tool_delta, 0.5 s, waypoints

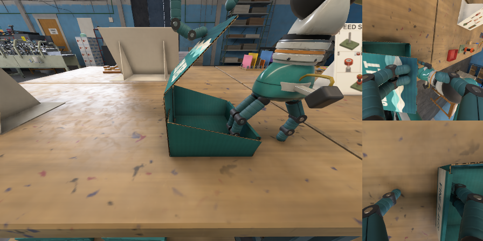R 172 170 210, -3 100 1, -100 -3 -1, 90, tips 0 -54 145, 12 53 146, -12 53 146. L 70 -34 291, 64 77 0, 77 -64 0, 44, tips 0 31 130, 12 -30 131, -12 -30 131. Base. Head 0 32. Camera 1066, 0 53 85, 100 0 0

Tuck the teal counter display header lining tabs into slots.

R500500510503501501503t500499501i500501501m500503500 L502433521526501500501t500500500i500499500 B500500500
